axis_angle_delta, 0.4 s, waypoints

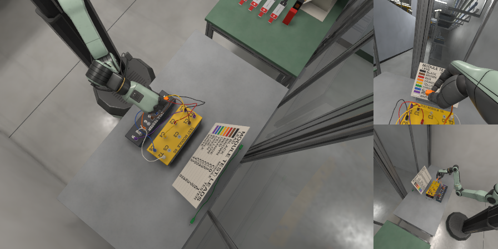R 685 -100 419, 21 38 -90, 98 -8 19, 0, tips 23 43 149, 22 68 151, 8 53 78, -14 49 70. Base. Camera 947 -266 1289, -14 17 -98, 77 64 0

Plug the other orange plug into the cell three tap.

position: 8.4 -2.7 2.3; rotation: -0.98 -0.11 -0.18 11.5; thumb: 0.5 3.6 -1.7; index: 0.6 -3.7 -1.9; middle: 0.0 0.0 0.0; ring: 0.0 0.1 0.1
base: 0.0 0.0 0.0
